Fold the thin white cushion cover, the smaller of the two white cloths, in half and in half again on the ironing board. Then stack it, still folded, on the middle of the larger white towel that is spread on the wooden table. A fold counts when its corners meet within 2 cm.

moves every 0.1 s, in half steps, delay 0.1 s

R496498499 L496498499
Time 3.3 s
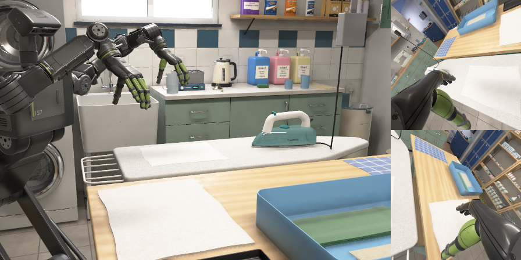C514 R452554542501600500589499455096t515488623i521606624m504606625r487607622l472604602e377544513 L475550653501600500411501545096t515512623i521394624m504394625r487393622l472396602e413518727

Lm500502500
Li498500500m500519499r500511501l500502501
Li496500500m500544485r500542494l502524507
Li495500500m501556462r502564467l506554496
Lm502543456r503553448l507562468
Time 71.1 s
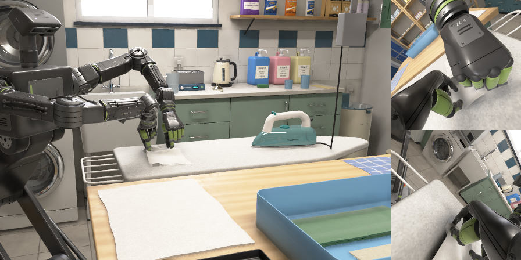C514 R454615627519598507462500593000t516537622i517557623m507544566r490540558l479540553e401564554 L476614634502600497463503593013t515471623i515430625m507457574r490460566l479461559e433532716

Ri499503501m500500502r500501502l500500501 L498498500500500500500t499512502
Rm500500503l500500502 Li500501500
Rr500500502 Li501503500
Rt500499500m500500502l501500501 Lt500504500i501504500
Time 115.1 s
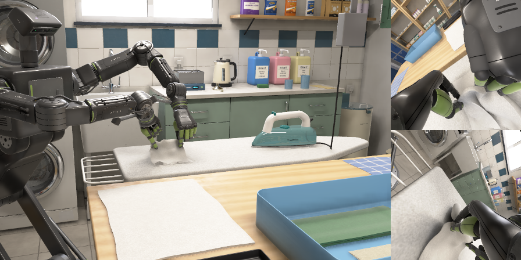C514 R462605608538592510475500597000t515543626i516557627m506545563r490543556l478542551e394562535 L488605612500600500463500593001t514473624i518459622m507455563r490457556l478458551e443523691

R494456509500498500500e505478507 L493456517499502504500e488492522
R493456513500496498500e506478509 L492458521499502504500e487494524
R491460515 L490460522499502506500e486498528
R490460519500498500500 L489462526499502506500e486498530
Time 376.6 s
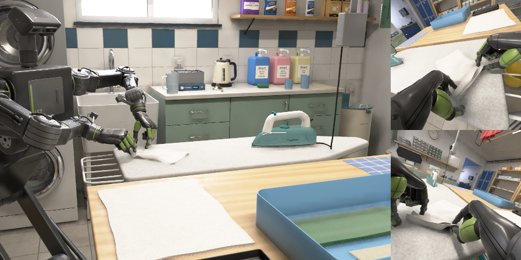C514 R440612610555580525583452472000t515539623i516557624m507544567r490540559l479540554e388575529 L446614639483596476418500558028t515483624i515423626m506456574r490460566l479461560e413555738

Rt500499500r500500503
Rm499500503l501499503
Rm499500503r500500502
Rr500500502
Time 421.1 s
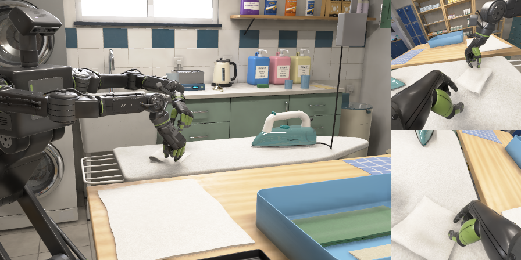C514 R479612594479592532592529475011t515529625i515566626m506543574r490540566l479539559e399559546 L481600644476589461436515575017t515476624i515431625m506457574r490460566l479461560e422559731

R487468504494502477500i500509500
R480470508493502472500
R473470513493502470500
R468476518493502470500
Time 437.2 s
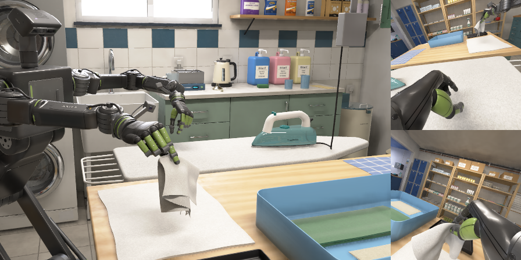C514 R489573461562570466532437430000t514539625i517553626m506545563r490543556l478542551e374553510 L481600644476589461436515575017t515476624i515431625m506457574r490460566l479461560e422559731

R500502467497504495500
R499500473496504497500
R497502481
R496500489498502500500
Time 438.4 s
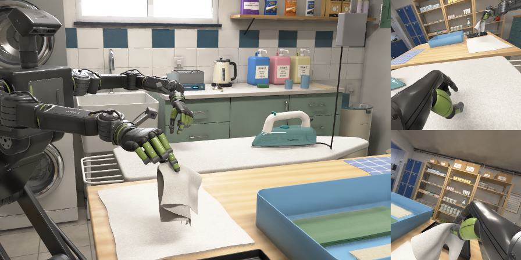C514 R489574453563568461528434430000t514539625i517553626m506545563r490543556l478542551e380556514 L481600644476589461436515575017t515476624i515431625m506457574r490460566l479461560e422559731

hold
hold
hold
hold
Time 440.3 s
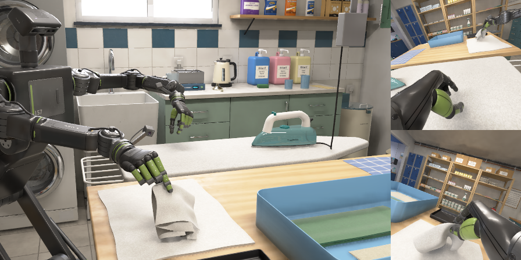C514 R484592466560572464529438427000t514539625i517553626m506545563r490543556l478542551e373561509 L481600644476589461436515575017t515476624i515431625m506457574r490460566l479461560e422559731

R483520535507502505500e495496495
R483520535507502503500
R485522536507500503500
R484524532507500505500
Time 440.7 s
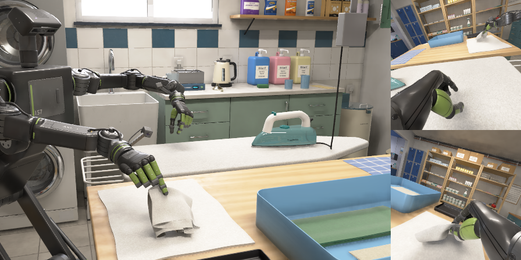C514 R481597474557575467530443423000t514539625i517553626m506545563r490543556l478542551e370561507 L481600644476589461436515575017t515476624i515431625m506457574r490460566l479461560e422559731

R486518528507502505500
R488514522
R493508513
R495502503502500500500
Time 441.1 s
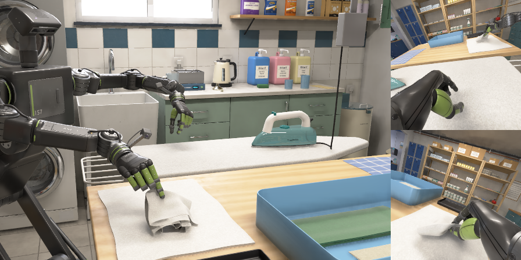C514 R479601480554578469531447421000t514539625i517553626m506545563r490543556l478542551e369563506 L481600644476589461436515575017t515476624i515431625m506457574r490460566l479461560e422559731

hold
hold
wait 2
R494504511504500503500
R490512522507502505500
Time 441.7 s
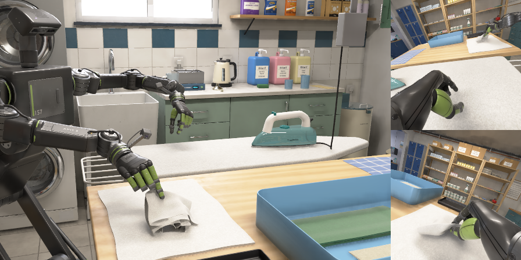C514 R479601480554578470531448421000t514539625i517553626m506545563r490543556l478542551e369563506 L481600644476589461436515575017t515476624i515431625m506457574r490460566l479461560e422559731

R486516530507502507500
R485516534509502508500
R485514534510502510500
R485514534510502510500
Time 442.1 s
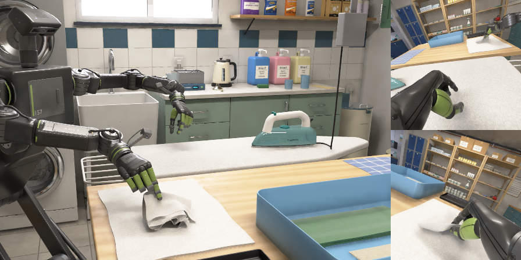C514 R476605486550582474533454418000t514539625i517553626m506545563r490543556l478542551e369564506 L481600644476589461436515575017t515476624i515431625m506457574r490460566l479461560e422559731

R485512534510502510500e506490503
R486510532512502510500
R486506528510502510500
R490504522508502510500
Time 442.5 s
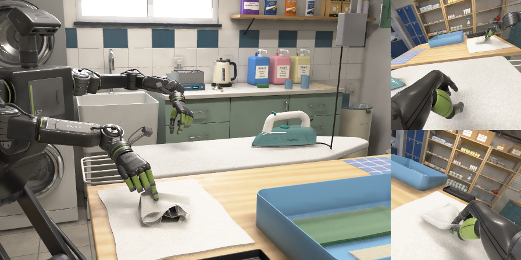C514 R473608494543588480535463414000t514539625i517553626m506545563r490543556l478542551e370562506 L481600644476589461436515575017t515476624i515431625m506457574r490460566l479461560e422559731

R493500513
R495498505
hold
hold
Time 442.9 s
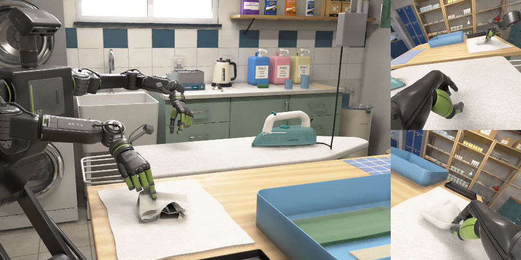C514 R472609497539590483535468412000t514539625i517553626m506545563r490543556l478542551e370562507 L481600644476589461436515575017t515476624i515431625m506457574r490460566l479461560e422559731

hold
hold
R498502498509504506500
R499504496517506509500
R498504498520504510500
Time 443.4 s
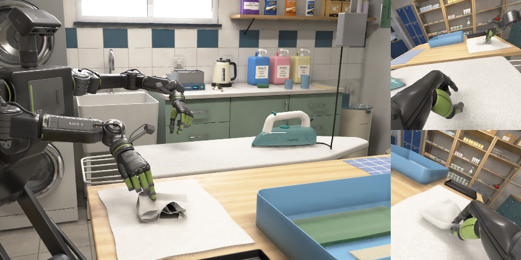C514 R472610497536592486535473410000t514539625i517553626m506545563r490543556l478542551e371562507 L481600644476589461436515575017t515476624i515431625m506457574r490460566l479461560e422559731

R497504495519502508500t504529487i505473486
R499500494511500504500t503519492i503482492m500500502r500499502l500499501
R499498494t502501498i500502499m500498507r500498506l501499503
R499496496t502488499i499516500m500499507l501498507
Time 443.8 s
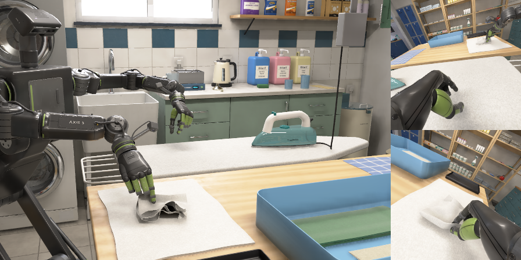C514 R472611496531595495535484408000t513539625i516554626m506545564r490542557l478541551e372561508 L481600644476589461436515575017t515476624i515431625m506457574r490460566l479461560e422559731

R499496496t502486499i499515499l500499505
R499496494t501486500i499514499m500500502r500500502
R499496494t500494500i499504499m500500502r500500502l500500502
R499496494m500500502r500500502
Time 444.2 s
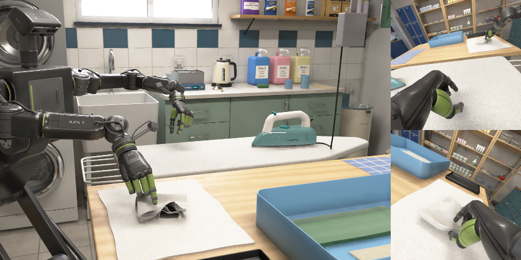C514 R472610495531595495535484408016t516526624i515569625m506543570r490541562l478540557e372561508 L481600644476589461436515575017t515476624i515431625m506457574r490460566l479461560e422559731

R499496496i500499501m500500502r500500502
R499496496m500500502r500500502l500500501
R499494494m500500502r500500502
R498486498m500500502
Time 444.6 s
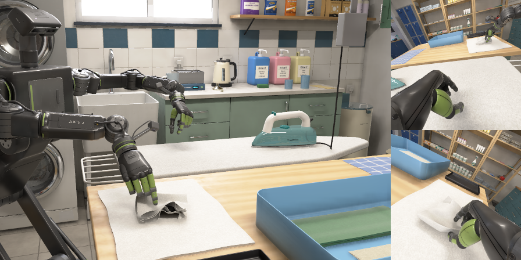C514 R473610494531595495535484408016t515525624i515569626m507543573r490541565l478539559e372561508 L481600644476589461436515575017t515476624i515431625m506457574r490460566l479461560e422559731

R498476500
R496470499
R496466497
R499462494504500503500
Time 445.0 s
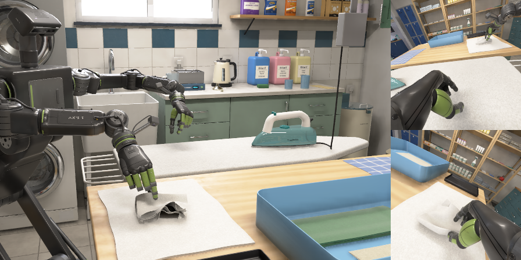C514 R473605494531595495535484408016t515525624i515568626m507543574r490541566l478540559e372560508 L481600644476589461436515575017t515476624i515431625m506457574r490460566l479461560e422559731

R501460486507502505500
R500460480509502506500e509472506
R503460476509500506500
R503464476509500506500
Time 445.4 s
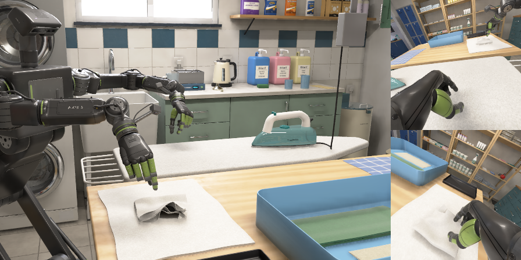C514 R473597491528596500534490407016t515525624i515568626m507543574r490541566l478540559e373555509 L481600644476589461436515575017t515476624i515431625m506457574r490460566l479461560e422559731

R500470478507500503500
R499482485
R497492495502500500500
hold
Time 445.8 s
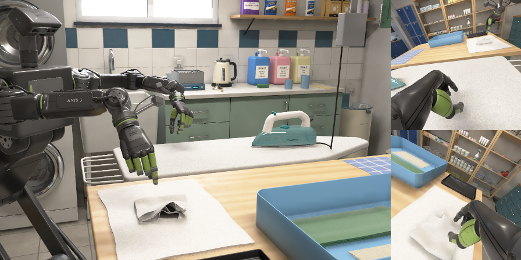C514 R474592488525597504535495406016t515525624i515568626m507543574r490541566l478540559e375552510 L481600644476589461436515575017t515476624i515431625m506457574r490460566l479461560e422559731

hold
R498498500
Rt515507500i499511501m499502504r500499501
Rt538524493i499539496m498511532r500498515l501499507
Rt550543478i503557485m496554551r497523547l497508531
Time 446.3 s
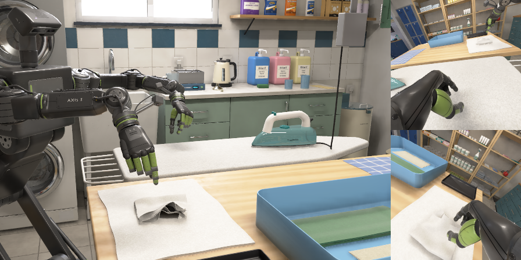C514 R474592488525597505535495406016t523528624i515574626m506544577r490540566l478539559e375552510 L481600644476589461436515575017t515476624i515431625m506457574r490460566l479461560e422559731

Rt537557462i510559473m497598530r493575549l487542544
Rt504559455i509536478m500599496r492605514l479576524
Ri508516488r495583486l481571500
Rt490519485i504506495m502511492r500529486l491537489
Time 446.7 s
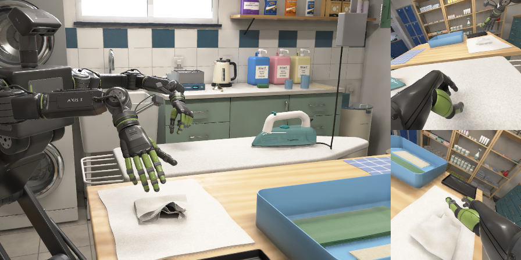C514 R474592488525597505535495406034t566592583i523638603m503643612r483624614l462593604e375552510 L481600644476589461436515575017t515476624i515431625m506457574r490460566l479461560e422559731

Rt496503498i499492508m500495504r501503498l498509494
Rt498486510i492463524m499454520r501478513l500495503
Rt490472514i490430527m500413500r504430510l508462511
Rt478459509i495421515m502406465r506406475l517430492
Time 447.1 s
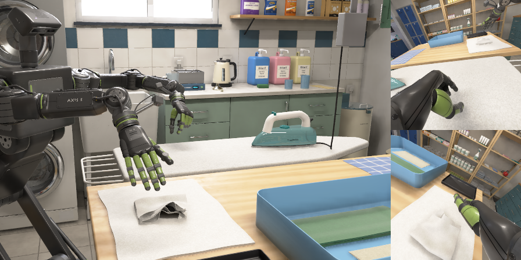C514 R474592488525597504535495406011t556596582i520620617m504623622r483627612l458611595e375552510 L481600644476589461436515575017t515476624i515431625m506457574r490460566l479461560e422559731

Rt468456496i499446502m502440454r506427451l518434467
Rt476468493i501476497r503470453l507461457
Ri500494498l505491472
Ri500496499m501499496r500500493l504500493
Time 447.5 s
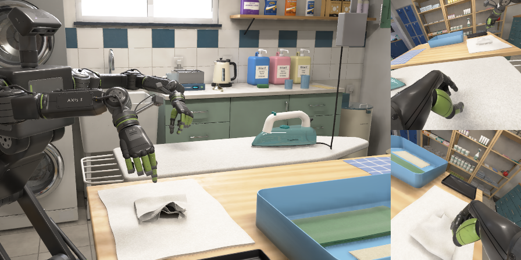C514 R474592488525597504535495406000t526549582i517554626m506544580r490540570l476538566e375552510 L481600644476589461436515575017t515476624i515431625m506457574r490460566l479461560e422559731

Rt496496499l501500497
Rl501500498 L498496500
Rt498498499i501497499m500501497e504504503 Le502506498
R498496500e504510503 Le502514498
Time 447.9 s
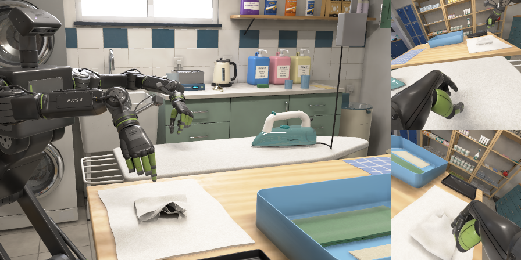C514 R474592488525597504535495406000t521544581i517550625m507543577r490540566l478539560e375552510 L481600644476589461436515575017t515476624i515431625m506457574r490460566l479461560e422559731

Re503514505 L496496499e502522498
R496496499i500498500m500500499e503516505 Le502526498
Re503520505 Le502532498
Ri499500500e505520507 Le505534497
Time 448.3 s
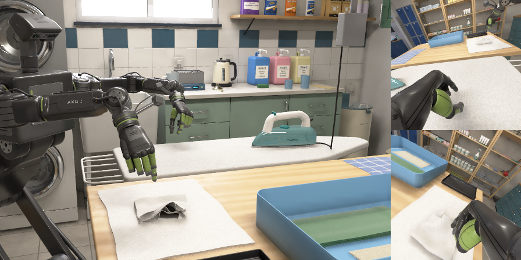C514 R474592488525597504535495406000t521544580i517548625m506544575r490540566l478539560e375554511 L481600644476589461436515575017t515476624i515431625m506457574r490460566l479461560e422563731

Ri500501500e507520507 L498496498e505536497
Re507522507 Le507538495
Re507520507 Le507534495
Ri500502501e506518509 Le505532495
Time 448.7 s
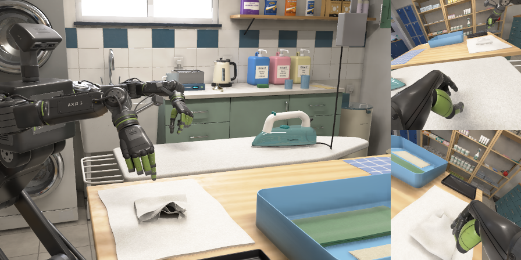C514 R474592488525597505535495406000t521544580i518546624m506544574r490540566l478539560e376559512 L481600644476589461436515575017t515476624i515431625m506457574r490460566l479461560e422571731

R498498500i499502501e506520509 Le507534495
Re506520509 L498498500e507532495
Re504514509 Le507526495
Re505510507 Le505520495
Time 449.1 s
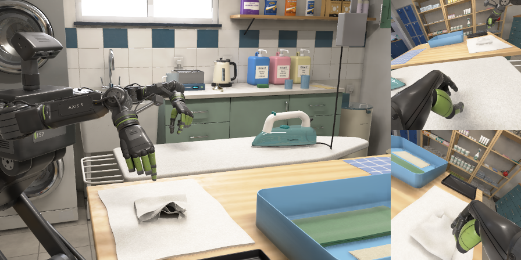C514 R474592488525597504535495406000t521544580i517548624m506544574r490540566l478539560e377563513 L481600644476589461436515575017t515476624i515431625m506457574r490460566l479461560e423578730

R496500499e503508505 Le505512497
hold
hold
hold
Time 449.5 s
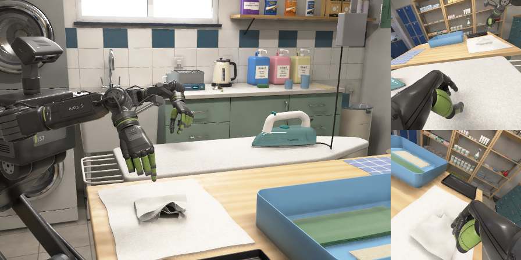C514 R474592488525597504535495406000t521544580i517548624m506544574r490540566l478539560e377565514 L481600644476589461436515575017t515476624i515431625m506457574r490460566l479461560e424580730

hold
R505500495493494497500
R514500489485488493500
R519504485481484492500
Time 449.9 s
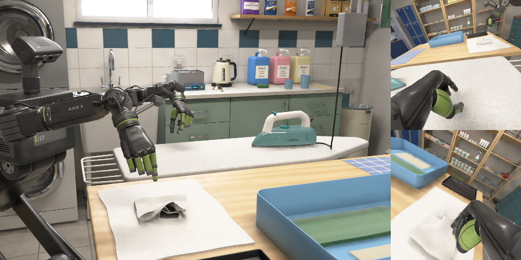C514 R475592487526596502537491408000t521544580i517548624m506544574r490540566l478539560e377565514 L481600644476589461436515575017t515476624i515431625m506457574r490460566l479461560e424580730

R523506484481482490500
R526508483480482490500
R527512479478482488500
R527518477480482486500
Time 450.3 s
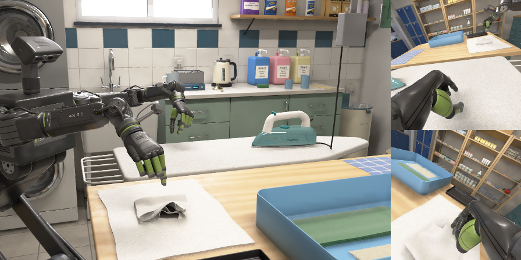C514 R481594483533594491548475416000t521544580i517548624m506544574r490540566l478539560e377568513 L481600644476589461436515575017t515476624i515431625m506457574r490460566l479461560e424580730

R529524475482482486500
R529528475482484486500
R529528477482484486500
R524524480484486489500
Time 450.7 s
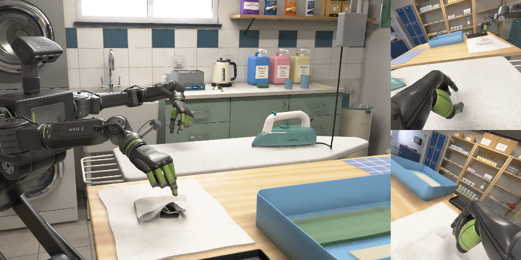C514 R488599478543589484555460427000t521544580i517548624m506544574r490540566l478539560e377573512 L481600644476589461436515575017t515476624i515431625m506457574r490460566l479461560e424580730

R517520485489490492500
R508510491495496495500
hold
R498496500
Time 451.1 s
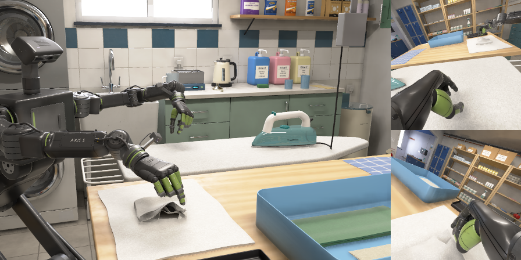C514 R492603475548585481557452433000t521544580i517548624m506544574r490540566l478539560e379578513 L481600644476589461436515575017t515476624i515431625m506457574r490460566l479461560e424580730

hold
R498498502
R495506503500506500500
R493512507500514500500
R492514509500518498500
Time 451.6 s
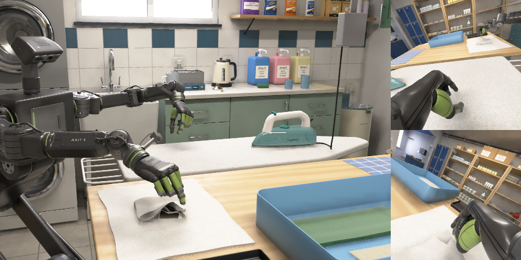C514 R492603475548585480556452432000t521544580i517548624m506544574r490540566l478539560e379578514 L481600644476589461436515575017t515476624i515431625m506457574r490460566l479461560e424580730

R495514507500516498500
R497516504500510500500
R500514500
R500514498
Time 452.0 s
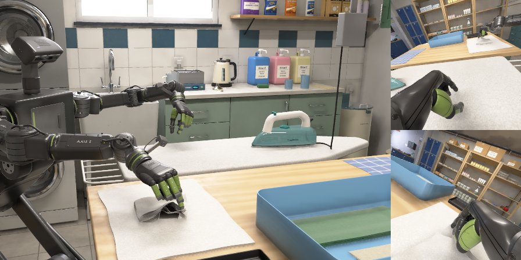C514 R492607477546585475548452427000t521544580i517548624m506544574r490540566l478539560e380580515 L481600644476589461436515575017t515476624i515431625m506457574r490460566l479461560e424580730

R500514498
R502516500e511502508
R502514500
R500506498
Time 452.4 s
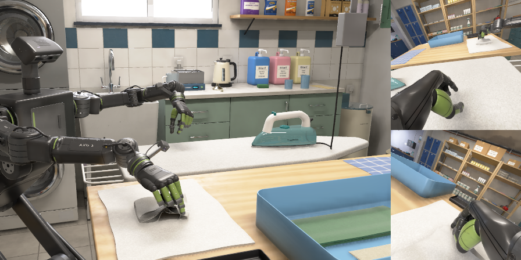C514 R493611477546585475548452427000t521544580i517548624m506544574r490540566l478539560e381581516 L481600644476589461436515575017t515476624i515431625m506457574r490460566l479461560e424580730

hold
hold
hold
R498486502
R501476504
